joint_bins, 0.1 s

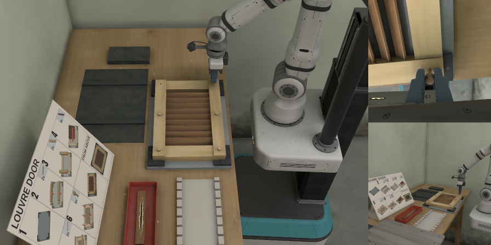R joints 12 -8 143 -1 44 -14, 326 -57 62, 1 -1 -100, 5 -100 1, 13. Torso joints 380. Base. Camera 374 1135 1175, 3 -66 -75, -100 -5 0

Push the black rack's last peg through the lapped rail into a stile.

129 129 128 129 128 127 1 128 128 128 128
